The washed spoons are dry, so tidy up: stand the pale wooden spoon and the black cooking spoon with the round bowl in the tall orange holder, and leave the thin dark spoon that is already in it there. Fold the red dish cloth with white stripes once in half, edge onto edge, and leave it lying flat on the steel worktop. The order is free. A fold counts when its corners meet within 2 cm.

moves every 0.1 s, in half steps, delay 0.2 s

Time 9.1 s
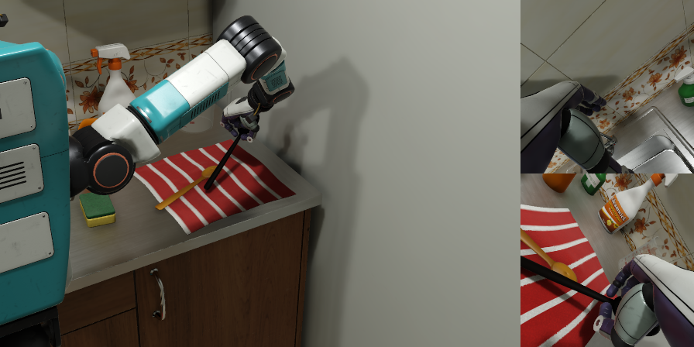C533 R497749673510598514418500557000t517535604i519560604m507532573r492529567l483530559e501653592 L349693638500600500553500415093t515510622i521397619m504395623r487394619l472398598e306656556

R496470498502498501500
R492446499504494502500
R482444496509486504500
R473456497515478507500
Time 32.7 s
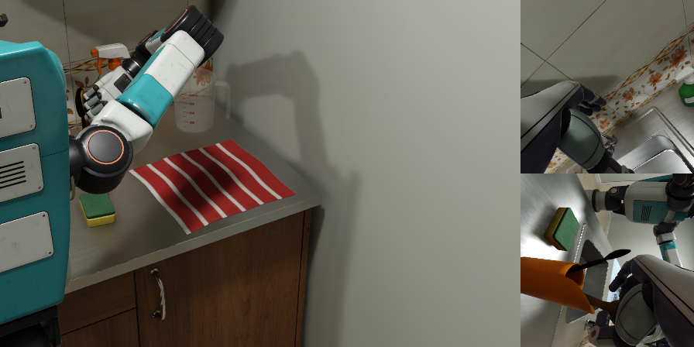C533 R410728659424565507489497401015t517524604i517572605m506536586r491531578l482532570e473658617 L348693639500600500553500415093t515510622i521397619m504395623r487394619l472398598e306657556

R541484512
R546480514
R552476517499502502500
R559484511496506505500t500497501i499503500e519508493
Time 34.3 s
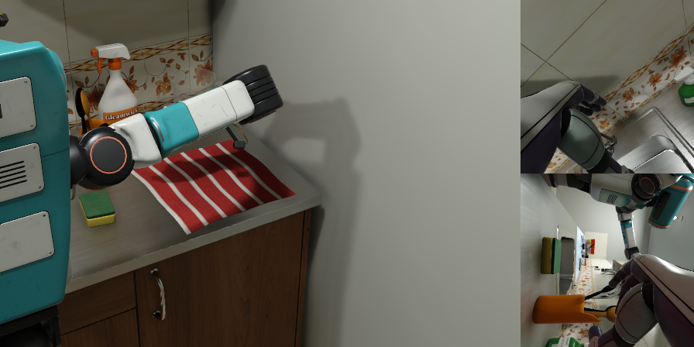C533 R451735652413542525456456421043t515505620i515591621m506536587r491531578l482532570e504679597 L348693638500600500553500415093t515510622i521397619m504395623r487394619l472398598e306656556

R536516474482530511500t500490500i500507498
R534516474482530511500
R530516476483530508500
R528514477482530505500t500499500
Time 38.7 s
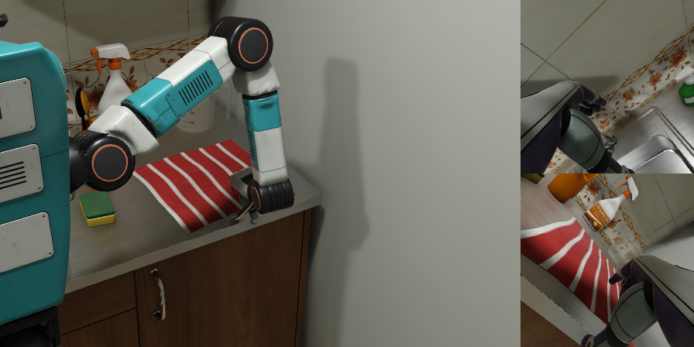C533 R500763623503589545451462578048t515502622i515594621m506536587r491531578l482532570e498653596 L348693638500600500553500415093t515510622i521397619m504395623r487394619l472398598e306656556

R500520500t500503500i500495501
R500518500i500498500
R500514500t500502500i500498500
R501512498
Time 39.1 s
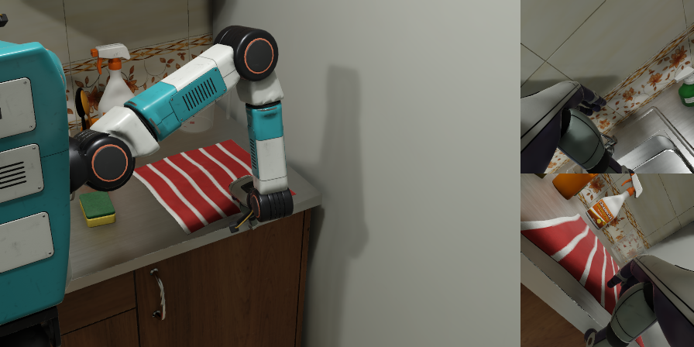C533 R500768624503589545451462578040t515507622i515588622m506536587r491531578l482532570e500657595 L348693638500600500553500415093t515510622i521397619m504395623r487394619l472398598e306656556

R501510498
R500508500
R501506498
R504504491
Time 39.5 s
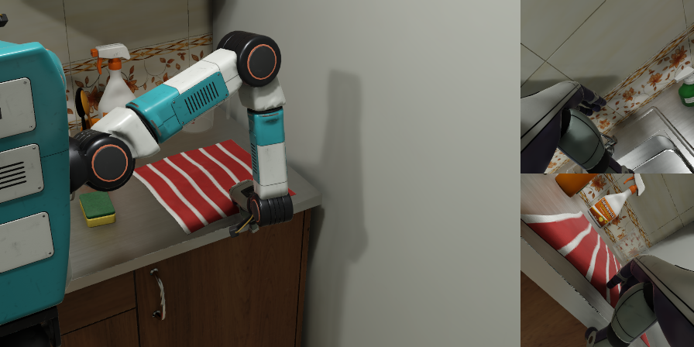C533 R500770624503589545451462578039t515507622i516587622m506536587r491531578l482532570e501659595 L348693638500600500553500415093t515510622i521397619m504395623r487394619l472398598e306656556

R509502484
R515500476
R519498467
R521498463
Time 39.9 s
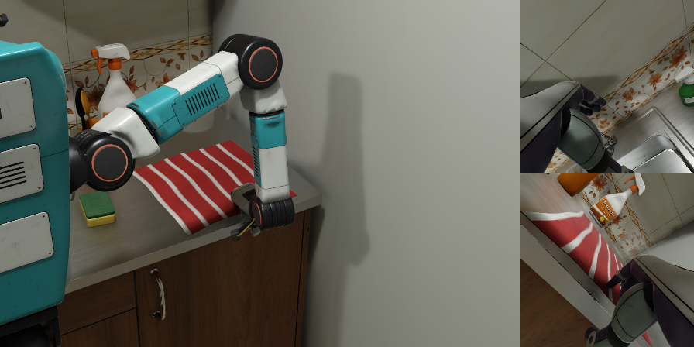C533 R502771620503589545451462578039t515507622i515588622m506536587r491531578l482532570e502660595 L348693639500600500553500415093t515510622i521397619m504395623r487394619l472398598e306656556

R524500462
R521500468
R516498474
R508492486
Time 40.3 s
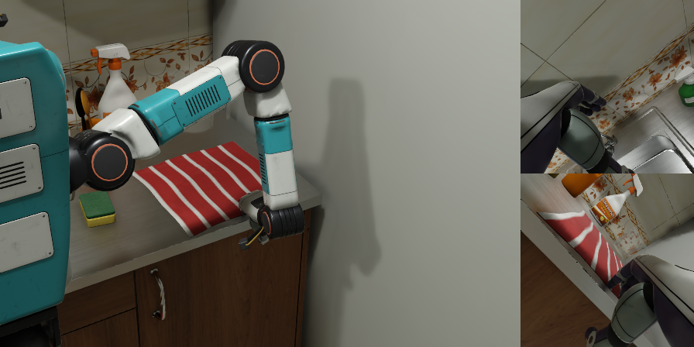C533 R507771612503589545451462578039t515507622i515588622m506536587r491531578l482532570e503663594 L348693638500600500553500415093t515510622i521397619m504395623r487394619l472398598e306656556

R505488498t500501500i500499500
R522490514505500504500
R542496528512500508500t500502500i500499501
R563502541516500509500
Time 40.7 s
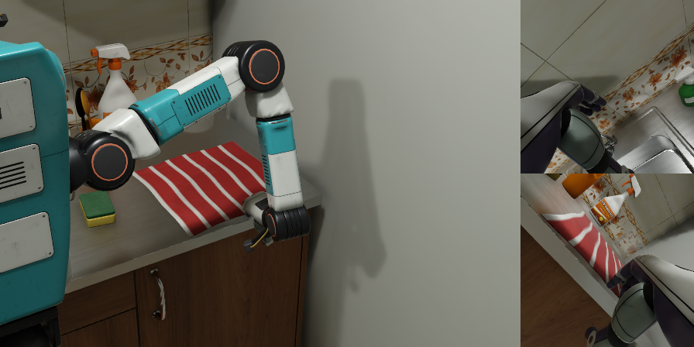C533 R511769613501588547451459577038t515508622i516587622m506536587r491531578l482532570e503663594 L348693638500600500553500415093t515510622i521397619m504395623r487394619l472398598e306656556

R574504549516500509500i500498500
R576506556517502510500
R568508559519502511500
R548508559512500508500
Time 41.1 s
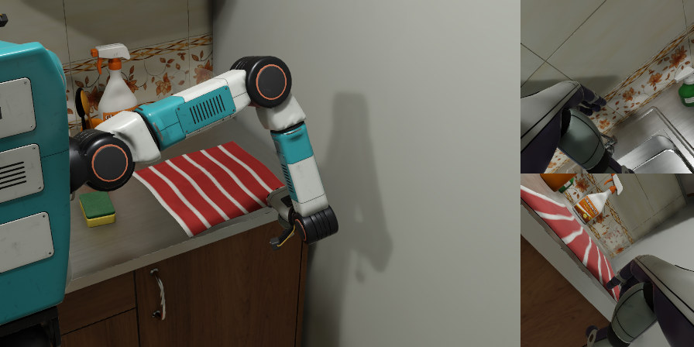C533 R526770625494582558455446571035t515510622i516585622m506536587r491531578l482532570e508672591 L348693638500600500553500415093t515510622i521397619m504395623r487394619l472398598e306656556

R525506557505500502500
R504502550
R494500539501502498500
R490500526
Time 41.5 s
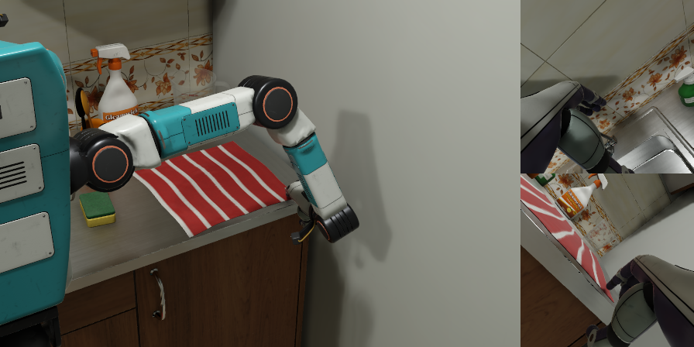C533 R530771637492579561456442569035t515510622i516585622m506536587r491531578l482532570e510679590 L348693639500600500553500415093t515510622i521397619m504395623r487394619l472398598e306656556

R490500517
R494498508
hold
hold
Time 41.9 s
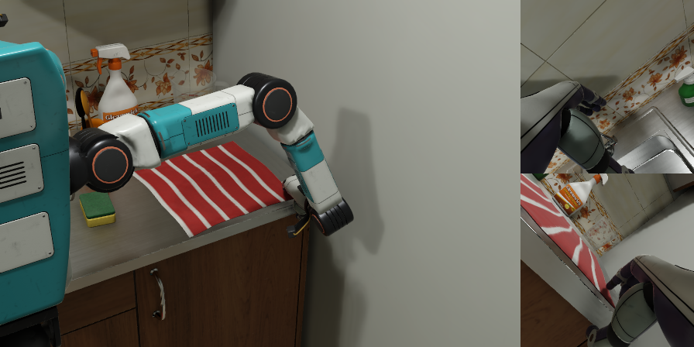C533 R529771640493579561456443569035t515510622i516585622m506536587r491531578l482532570e509678590 L348693639500600500553500415093t515510622i521397619m504395623r487394619l472398598e306656556

hold
R475486482492500494500
R450474464483500490500
R438474457483500490500e468424523
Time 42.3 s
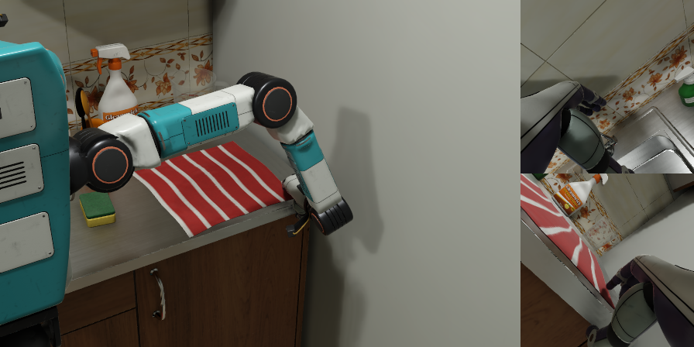C533 R527770639494581559455445571035t515510622i516585622m506536587r491531578l482532570e508674591 L349693639500600500553500415093t515510622i521397619m504395623r487394619l472398598e306656556

R436482456486500492500
R436490458488500492500i500501500
R433492459489498495500
R433492459491498496500
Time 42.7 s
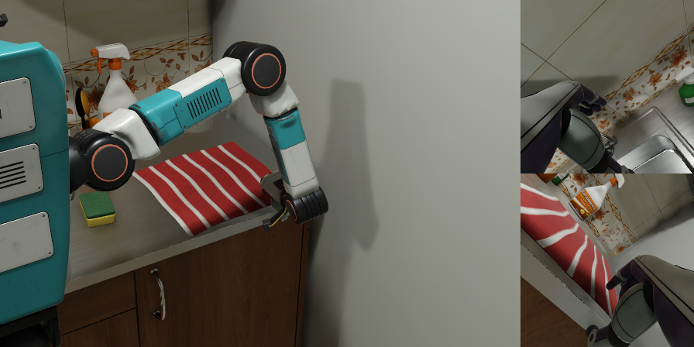C533 R512766628501587549452458577036t515510622i516585622m506536587r491531578l482532570e502661594 L348693639500600500553500415093t515510622i521397619m504395623r487394619l472398598e306656556

R438496461493500497500t500499500
R462506476495500498500
R487514490
R501518498
